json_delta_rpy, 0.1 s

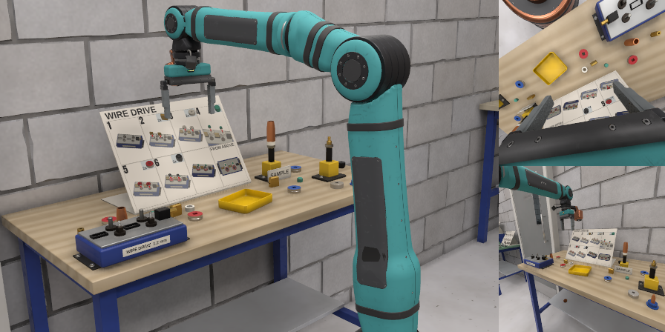R 624 197 276, 0 0 -100, 0 100 0, 110. Camera -772 704 517, 87 -42 -26, -44 -90 -3

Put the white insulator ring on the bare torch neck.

{"arm": {"position": {"x": 0.5, "y": 0.1, "z": -0.4}, "grip": 0.64}}
